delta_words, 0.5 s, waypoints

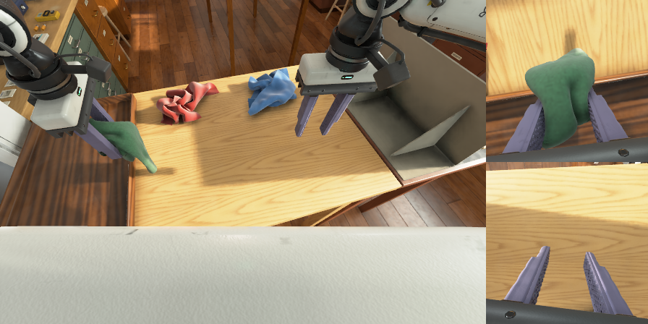R 161 335 283, 0 100 0, -100 0 -8, 49. L -303 359 258, -4 100 4, 22 5 -97, 47. Base. Head 0 60. Camera 513, 0 87 50, 100 0 0

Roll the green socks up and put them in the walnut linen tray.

R right 0 L left 81 up 8 away 40 tipaway 2 tipleft 2 close 1 B500500500
